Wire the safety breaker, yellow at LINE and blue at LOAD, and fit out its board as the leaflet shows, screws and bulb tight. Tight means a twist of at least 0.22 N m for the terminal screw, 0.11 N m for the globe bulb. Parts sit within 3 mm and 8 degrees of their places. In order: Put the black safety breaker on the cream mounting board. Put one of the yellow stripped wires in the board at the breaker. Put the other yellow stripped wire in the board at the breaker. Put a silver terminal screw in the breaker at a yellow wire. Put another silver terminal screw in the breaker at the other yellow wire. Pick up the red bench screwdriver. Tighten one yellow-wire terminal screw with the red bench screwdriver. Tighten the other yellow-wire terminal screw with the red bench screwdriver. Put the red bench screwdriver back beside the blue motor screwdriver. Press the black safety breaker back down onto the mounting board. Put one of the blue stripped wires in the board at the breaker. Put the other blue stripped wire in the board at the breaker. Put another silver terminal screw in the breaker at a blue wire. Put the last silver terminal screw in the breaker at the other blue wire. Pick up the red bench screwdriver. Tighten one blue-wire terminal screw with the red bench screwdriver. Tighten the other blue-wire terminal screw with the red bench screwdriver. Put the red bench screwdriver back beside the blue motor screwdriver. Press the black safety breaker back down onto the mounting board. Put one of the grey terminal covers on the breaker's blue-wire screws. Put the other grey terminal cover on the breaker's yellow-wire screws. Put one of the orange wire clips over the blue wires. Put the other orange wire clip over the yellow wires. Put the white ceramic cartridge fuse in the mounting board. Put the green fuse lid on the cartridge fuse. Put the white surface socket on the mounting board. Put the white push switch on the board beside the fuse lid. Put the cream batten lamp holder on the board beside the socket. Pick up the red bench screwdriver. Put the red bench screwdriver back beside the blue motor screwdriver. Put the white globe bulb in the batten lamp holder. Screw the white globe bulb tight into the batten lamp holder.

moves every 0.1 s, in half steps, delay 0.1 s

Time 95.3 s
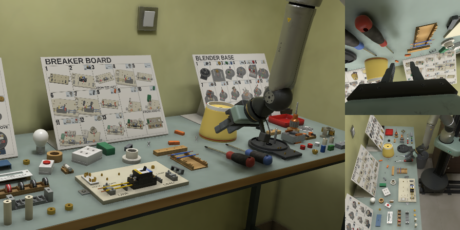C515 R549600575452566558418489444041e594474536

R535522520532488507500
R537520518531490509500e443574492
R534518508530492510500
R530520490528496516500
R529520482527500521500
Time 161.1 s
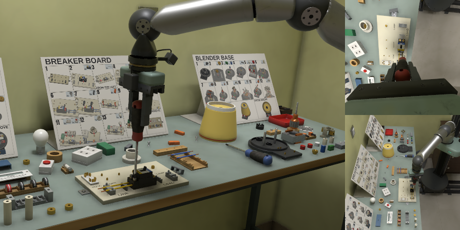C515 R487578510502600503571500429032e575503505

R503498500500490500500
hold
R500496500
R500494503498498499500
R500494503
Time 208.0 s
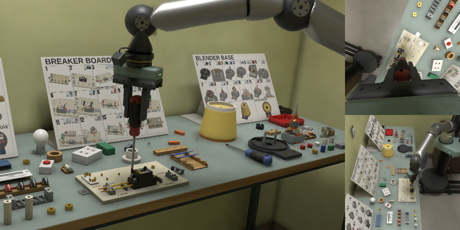C515 R484576512499600497407501538032e573505521

R502498501499410502500
R502500501499410502500
R500500500500432500500
R501500498500468500500
hold
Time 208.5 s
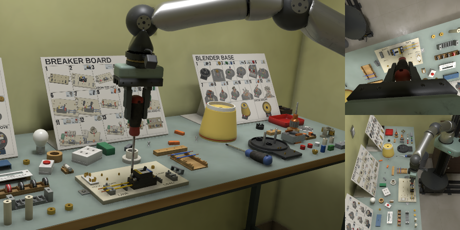C515 R485576513502600497410500457032e573505525

R500498500500500500500
hold
R500500500
hold
hold
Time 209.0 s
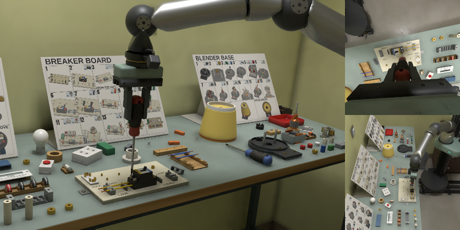C515 R485576513502600497413500450032e573505525

hold
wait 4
R497498500
hold
R500500500
hold
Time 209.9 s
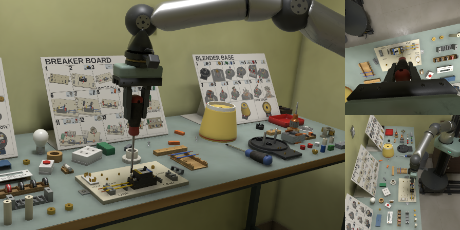C515 R485576513502600497413500450032e573505525

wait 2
R500500500
R500504500
R500506500
R500506500
R500504500
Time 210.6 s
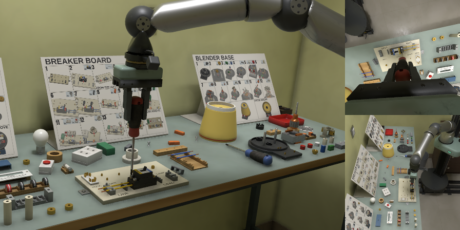C515 R485577513502600497413500450032e573505525

R500506500
R500506500
R500506500
hold
hold
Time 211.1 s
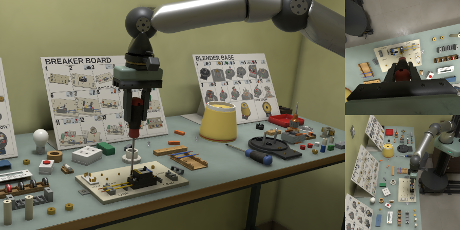C515 R485578513502600497413500450032e573506525

hold
R500506500
hold
R499508502
hold
R500510500
R502510501500512500500
R502510501500536500500
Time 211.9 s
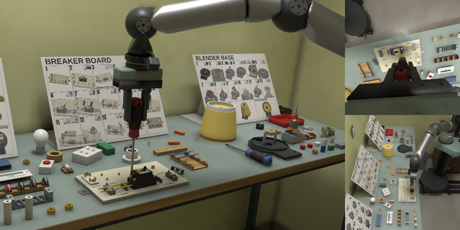C515 R485578513502600497413500451032e573506525

R498510499501552498500
R498510499501556498500
R497510500501556498500
R502510501500558500500
R502510501500558500500
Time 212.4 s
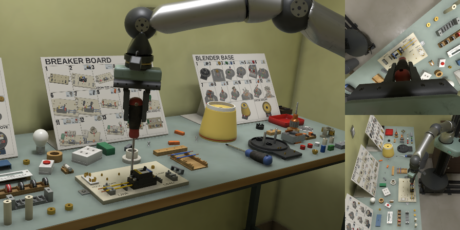C515 R485578513501600496400501492032e573506523

R502510501500558500500
R498510499501558498500
R500510500501556498500
R500510500501556498500
R502510501500558500500
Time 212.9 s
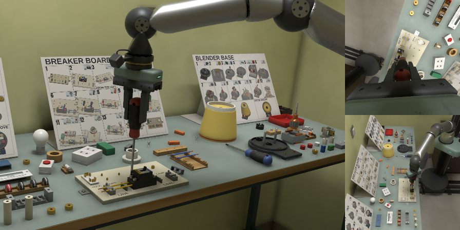C515 R484578513499600496413501549032e573505521

R498510499501558498500
R500510500501558498500
R498510499501558498500
R502510501500558500500
R502510501500556500500
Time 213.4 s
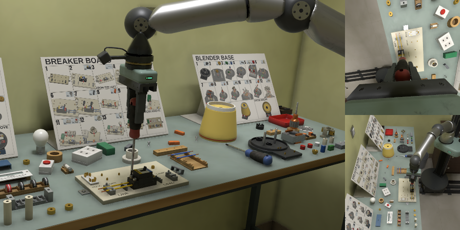C515 R484578513498600497452501588032e573505519

R502510501500556500500
R500510500501558498500
R500510500501558498500
R500510500501558498500
R498510499501558498500
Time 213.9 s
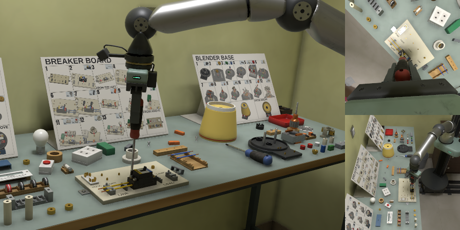C515 R484578513496600499504501600032e573505517

R498510499501556498500
R502510501500556500500
R502510501500558500500
R498510499501558498500
R500510500501558498500
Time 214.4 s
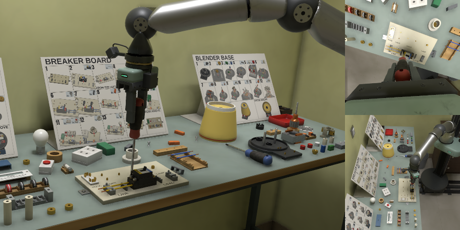C515 R483578513497600501555501584032e573505515

R502510501500558500500
R502510501500558500500
R500510500501558498500
R500510500501558498500
R498510499501556498500
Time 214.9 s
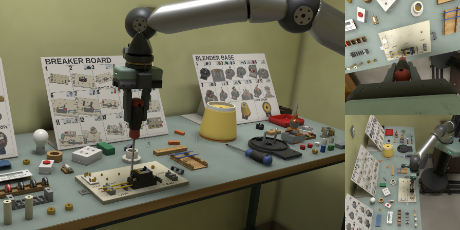C515 R483578514498600502590501543032e573505513

R498510499501556498500
R502510501500558500500
R502510501500558500500
R500510500501558498500
R500510500501558498500
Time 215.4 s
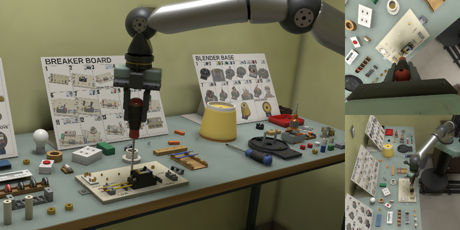C515 R484578514500600502600500490032e573505511

R502510501500558500500
R498510499501558498500
R500510500501556498500
R502510501500556500500
R502510501500558500500
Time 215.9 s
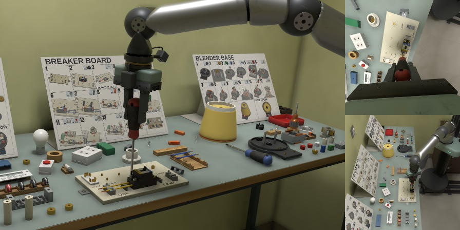C515 R484578514501600502580500441032e573506509

R500510500501558498500
R500510500501558498500
R500504500501542498500
R498498499501516498500
R498498499501498498500
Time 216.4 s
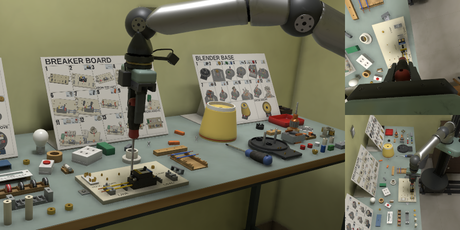C515 R484578514503600501546500411032e573507507

R502498501500492500500
R500498500500492500500
R500496500
R500494500
R500494500
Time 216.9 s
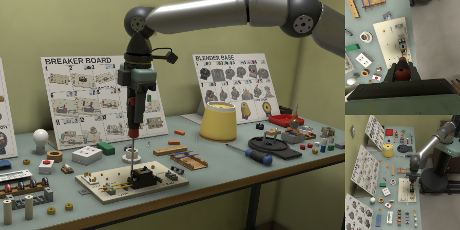C515 R484577514503600502550500414032e573507507

R500496500
hold
hold
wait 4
R501500498500494500500
R502500501499462502500
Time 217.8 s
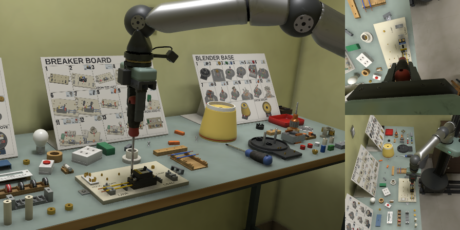C515 R484577514503600502550500414032e573507507

R502500501499428502500
R499498502500414500500
R498500499500412500500
R500500497500412500500
R500500500500412500500
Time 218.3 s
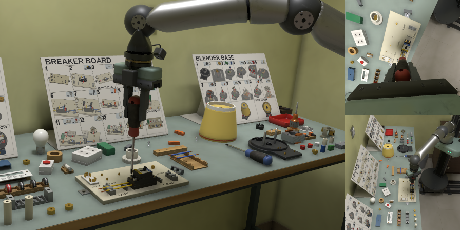C515 R484577514501600503591500459032e573506509

R500500500500410500500
R501502498500410500500
R501500498500412500500
R502500501500412500500
R500498500500410500500
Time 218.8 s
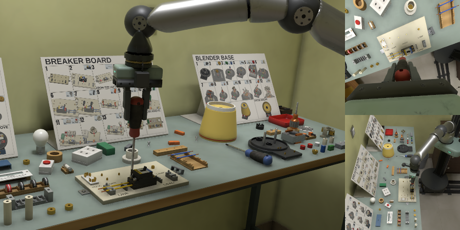C515 R483577513498600503591500542032e573505512

R500498500500412500500
R500498500500412500500
R499500502498410499500
R501500498500410500500
R502500501500412500500
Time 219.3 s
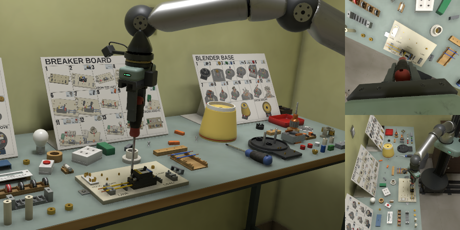C515 R483577513497600500528500596032e573505515

R500498500500412500500
R499500502500412500500
R500500500500410500500
R501498498500410500500
R500498500500412500500
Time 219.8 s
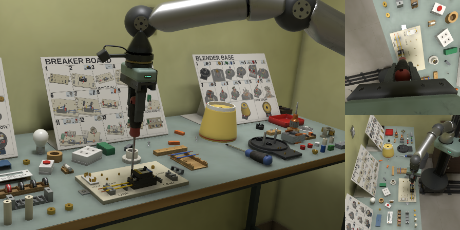C515 R484577512498600498446500584032e573505519

R499500502500412500500
R500500500500410500500
R500500500500410500500
R500498500500412500500
R501500498500412500500
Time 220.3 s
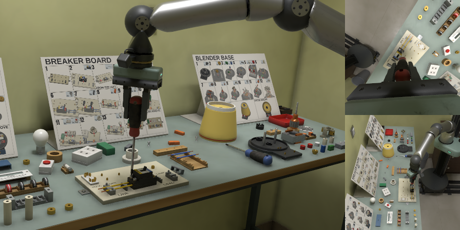C515 R485577512500600497403501523032e573505522

R501500498500412500500
R502500504499418502500
R499500504497448500500
hold
R497500498501498498500
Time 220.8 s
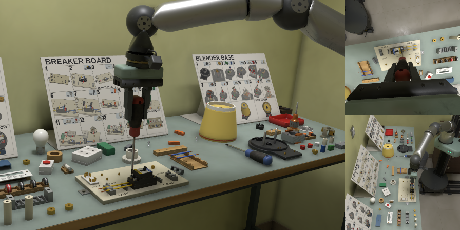C515 R485577514502600497417500445032e573505525

hold
hold
hold
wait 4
R501498498
hold
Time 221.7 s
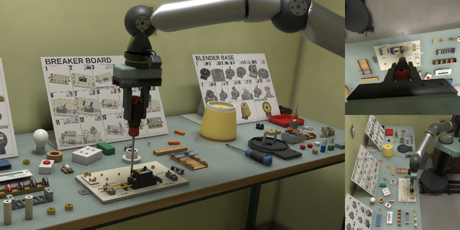C515 R485577513503600497417501444032e573506525

hold
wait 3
R498502499
R498504499
R500506500
R500504500
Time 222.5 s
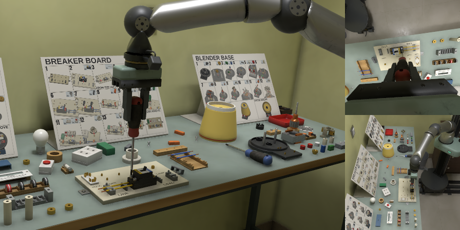C515 R485577513503600497417501444032e573506524

R499504502
R500506500
R500506500
hold
hold
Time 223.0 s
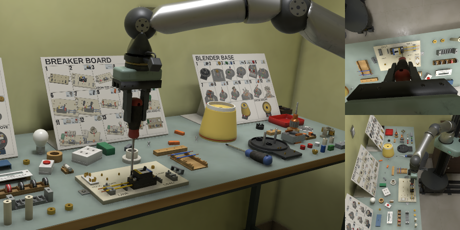C515 R485578513503600497417501444032e572507525

hold
hold
R500506500
hold
R500508500
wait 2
R500510500500512500500
R499510502500534500500
R500510500500552500500
R500510500500558500500
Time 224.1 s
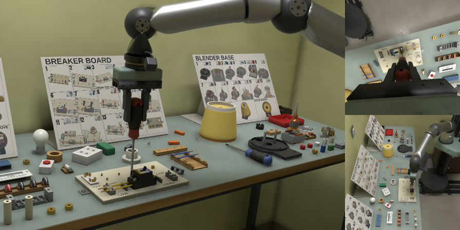C515 R485578513502600497409501459032e572507524

R501510498502556501500
R500510500500556500500
R500510500500558500500
R500510500500558500500
R500510500500558500500
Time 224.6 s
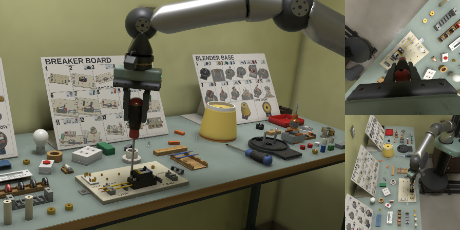C515 R485578513500600496401500512032e573505522

R500510500500558500500
R498510499501558498500
R498510499501558498500
R500510500500558500500
R500510500500556500500
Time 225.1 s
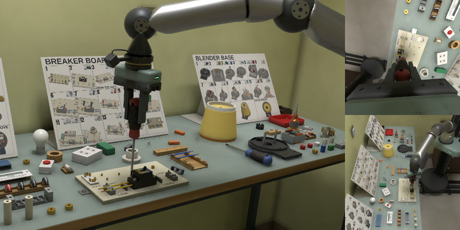C515 R484578512499600497422501562032e573506520

R500510500500556500500
R502510501500558500500
R502510501500558500500
R498510499501558498500
R498510499501558498500
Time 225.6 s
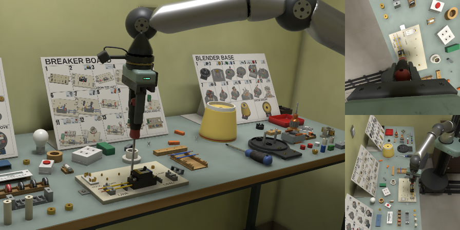C515 R484578513497600498464501593032e573505518

R502510501500558500500
R500510500500558500500
R502510501500558500500
R502510501500556500500
R502510501500558500500
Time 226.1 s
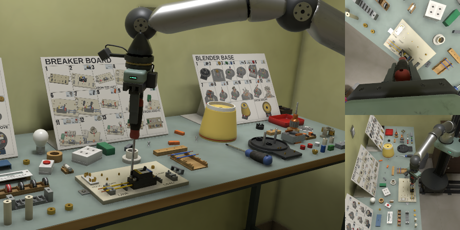C515 R484578513496600500513501599032e573505516

R500510497501558498500
R500510497501558498500
R501510498500558500500
R500510503498558499500
R500510503498556499500
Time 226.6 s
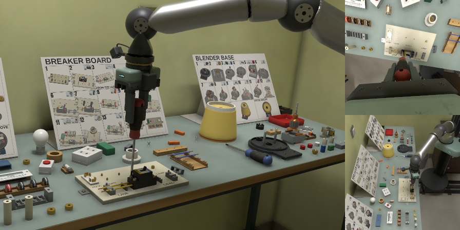C515 R484578513497600502566501575032e573504514

R498510499501558498500
R498510499501558498500
R502510501500558500500
R500510500500558500500
R498510499501558498500
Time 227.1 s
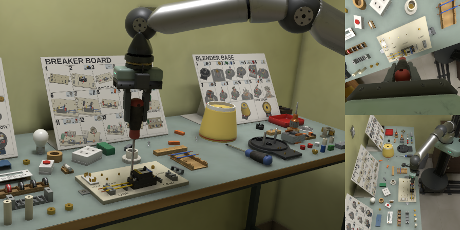C515 R483578514498600502594501535032e573505512

R498510499501556498500
R500512500500558500500
R500510500500558500500
R502510501500558500500
R502510501500558500500
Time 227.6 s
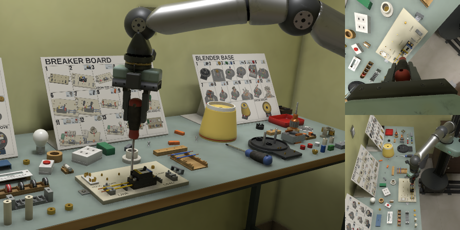C515 R484578514501600503597500476032e573506510

R502512501500558500500
R498510499501558498500
R498510499501556498500
R502512501500556500500
R502510501500558500500
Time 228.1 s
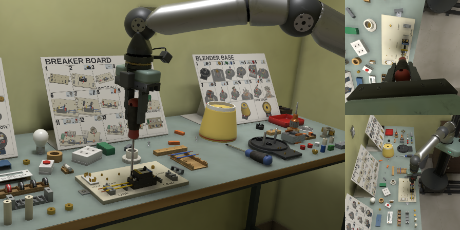C515 R484578514502600502571500430032e573507508

R498504499501544498500
R500500497501516498500
R500498500500498500500
R500498500500492500500
R500498500500492500500
